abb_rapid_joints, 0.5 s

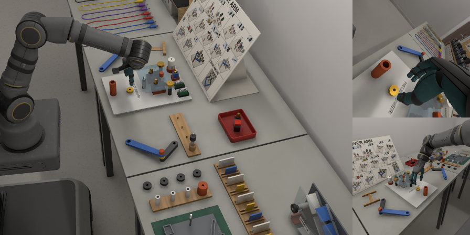R joints -33 19 -42 95 48 87 -117, 436 93 73, 1 1 -100, -15 99 1, 38, tips 13 14 105, 18 64 105, 3 64 105. Torso joints 345. Camera 353 -1159 1134, 14 69 -71, 99 -16 4
MoveAbsJ [-33.5,18.6,-42.2,94.7,48.3,86.7,-117.0], vmax, fine, tool0;
g_MoveTo 38.1;
Set_thumb [13.0,13.6,104.6];
Set_index [17.6,64.3,105.4];
Set_middle [2.9,64.3,104.9];
Set_torso [344.8];

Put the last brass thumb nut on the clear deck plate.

MoveAbsJ [-32.7,20.4,-40.9,97.8,49.2,83.9,-121.3], vmax, fine, tool0;
Set_thumb [13.1,13.7,104.6];
Set_index [17.2,64.8,105.4];
Set_middle [2.9,64.4,104.8];
